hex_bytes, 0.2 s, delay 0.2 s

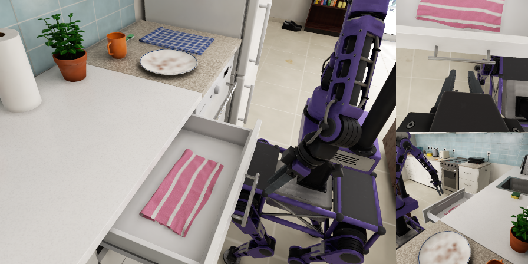R 234 582 504, -37 92 14, 36 1 93, 26. Camera 1462, 4 63 78, 100 -6 0

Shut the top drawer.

7C67C196F7FA82E7F6ADF
